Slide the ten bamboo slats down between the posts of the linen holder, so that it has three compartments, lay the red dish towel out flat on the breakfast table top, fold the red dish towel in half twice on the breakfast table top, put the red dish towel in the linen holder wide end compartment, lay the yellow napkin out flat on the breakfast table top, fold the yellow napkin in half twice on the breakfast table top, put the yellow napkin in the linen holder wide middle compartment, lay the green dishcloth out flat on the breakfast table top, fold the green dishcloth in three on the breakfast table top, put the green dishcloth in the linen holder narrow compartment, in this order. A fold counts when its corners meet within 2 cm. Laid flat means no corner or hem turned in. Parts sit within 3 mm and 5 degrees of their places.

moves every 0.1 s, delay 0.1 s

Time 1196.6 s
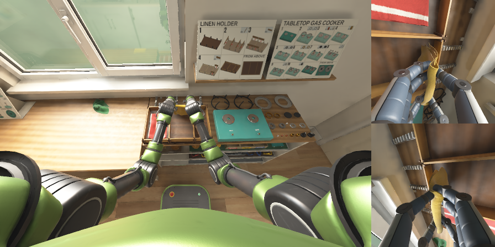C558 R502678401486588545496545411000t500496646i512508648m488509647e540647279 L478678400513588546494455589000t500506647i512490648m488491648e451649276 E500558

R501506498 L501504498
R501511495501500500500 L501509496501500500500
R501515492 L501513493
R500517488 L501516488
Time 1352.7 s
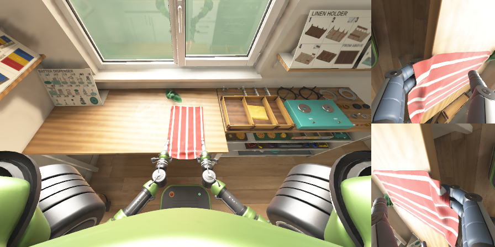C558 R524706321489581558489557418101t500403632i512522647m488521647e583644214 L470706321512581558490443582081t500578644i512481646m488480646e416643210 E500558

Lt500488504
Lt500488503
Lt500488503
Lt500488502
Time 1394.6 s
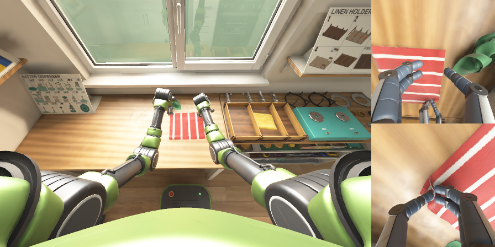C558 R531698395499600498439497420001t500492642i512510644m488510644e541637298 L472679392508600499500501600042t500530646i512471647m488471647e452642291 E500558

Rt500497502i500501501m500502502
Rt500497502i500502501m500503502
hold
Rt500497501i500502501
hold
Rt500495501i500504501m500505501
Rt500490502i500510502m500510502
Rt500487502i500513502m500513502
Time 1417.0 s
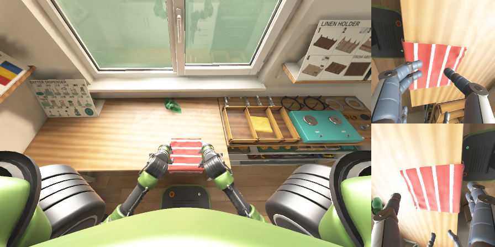C558 R523684311486596524494523403126t500425646i512574646m488574647e578644210 L475685311515596524495477597042t500530646i512471647m488471647e419644210 E500558

B454501500
B448501500
B450501500
B460501500
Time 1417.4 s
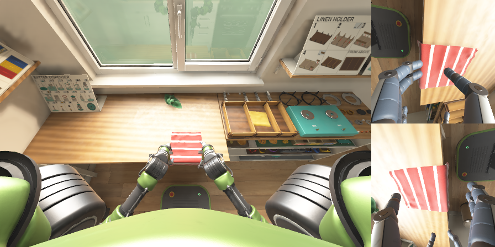C558 R523684311486596524494524403126t500425646i512574646m488574647e579644210 L475684310515596524495477597042t500530646i512471647m488471647e418644209 E500558

B476500500
hold
hold
hold
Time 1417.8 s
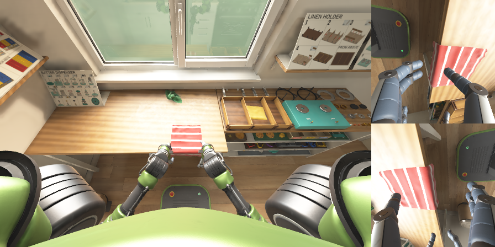C557 R523684313486596525494524403126t500425646i512574646m488574647e578644214 L476684313515596525495476597042t500530646i512471647m488471647e419644214 E500558

hold
hold
hold
hold
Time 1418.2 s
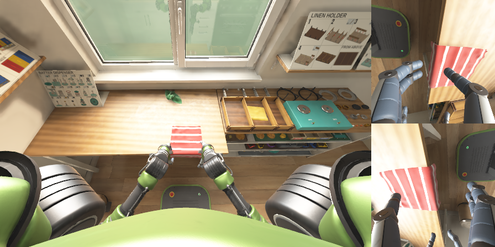C558 R523684311486596524494523403126t500425646i512574646m488574647e578644210 L475685311515596524495477597042t500530646i512471647m488471647e419644210 E500558

hold
hold
hold
hold
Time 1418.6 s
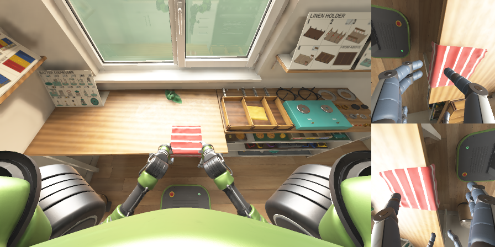C558 R523684312486596524494524403126t500425646i512574646m488574647e578644211 L475684311515596524495476597042t500530646i512471647m488471647e418644210 E500558

hold
Lt500508500i500505500m500506500
Lt500512501
Lt500512501i500505500m500506500
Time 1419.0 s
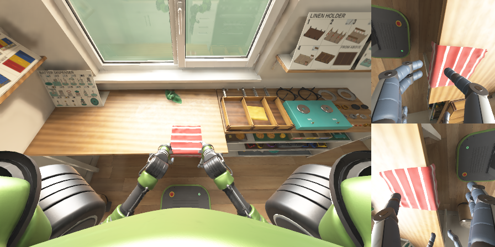C558 R523684312486596524494524403126t500425646i512574646m488574647e578644211 L475684311515596524495476597043t500532646i512472647m488472647e419644211 E500558

Lt500512500i500505500m500504500
Lt500512500i500503500
Lt500512499
Lt500512499
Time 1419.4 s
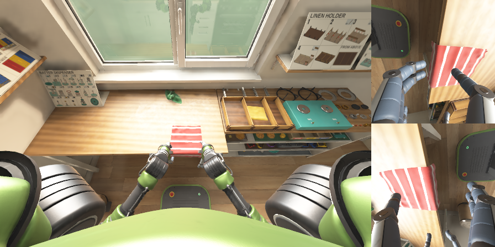C558 R523684312486596524494524403126t500425646i512574646m488574647e578644211 L475684311515596524495476597052t500548646i512478647m488478647e419644210 E500558

Lt500512498
Lt500511498
Lt500509498
Lt500507499
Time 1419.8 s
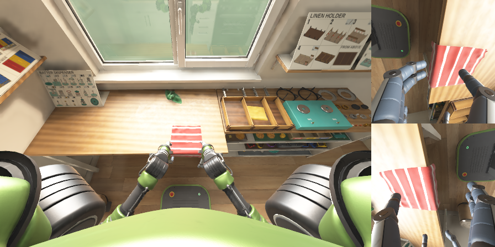C558 R523684312486596524494524403126t500425646i512574646m488574647e578644211 L475684311515596524495476597067t500562645i512478647m488479647e419644210 E500558

Lt500505499
Lt500505500
Lt500504500
Rt500483490i500496500m500498499 Lt500504499
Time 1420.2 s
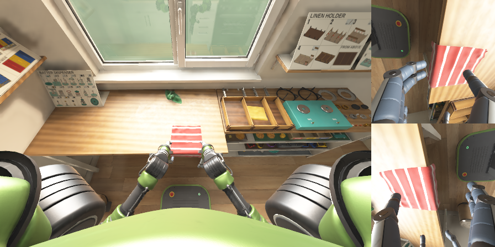C558 R523684312486596524494524403126t500425646i512574646m488574647e578644211 L475684311515596524495476597073t500569643i512478647m488479647e419644210 E500558

Rt500478487i500484505m500485504 Lt500505499
Ri500477506m500477506 Lt500505499
Ri500477505m500477505 Lt500505499
Ri500477503m500477503 Lt500505499
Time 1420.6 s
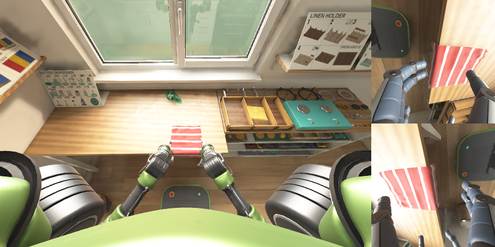C558 R523684312486596524494524403126t500406635i512561650m488562650e578644211 L475684311515596524495476597081t500576642i512478647m488479647e419644210 E500558

Ri500481501m500481501 Lt500505498
Ri500485499m500485499 Lt500505498
Ri500490498m500489498 Lt500505498
Ri500492498m500492498 Lt500505498
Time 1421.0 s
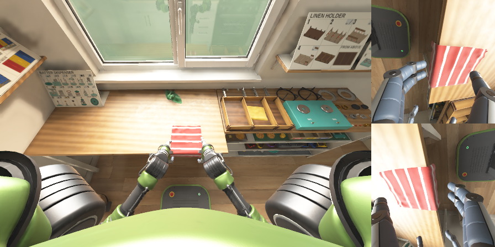C558 R523684312486596524494524403116t500403633i512536653m488537653e578644211 L475684311515596524495476597087t500582641i512478647m488479647e419644210 E500558

Ri500493497m500492497 Lt500504498
Ri500493497m500493497 Lt500505498
Ri500494497m500493497 Lt500505498
Ri500495497m500495497 Lt500505497
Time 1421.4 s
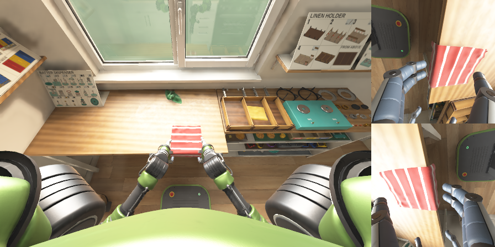C558 R523684312486596524494524403106t500403633i512526649m488526649e578644211 L475684311515596524495476597093t500589638i512478647m488479647e419644210 E500558

Lt500506495
R500501500m500499499 L500501500t500505496
R500506499502500500500 L500506500502500500500
R501513498504501500500 L500512500504499500500
